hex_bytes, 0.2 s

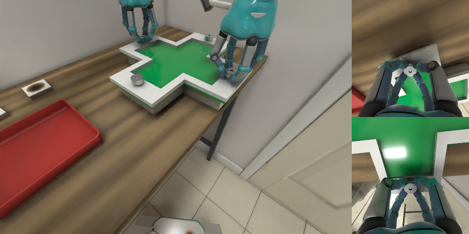R 117 172 274, -1 100 0, 100 1 1, 19, tips 0 -16 122, 16 0 122, 0 16 122, -16 0 121. L -97 171 454, 1 100 0, 29 0 96, 19, tips 0 16 122, 16 0 122, 0 -16 122, -16 0 122. Base. Head 5 49. Camera 242, 0 76 65, 100 0 0

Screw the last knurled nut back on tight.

80080080080080ECE4F838008008007EC8007EB80080080080080080080480C8008127F6CF4F7B800800800800800800800800800800800800800800800800800
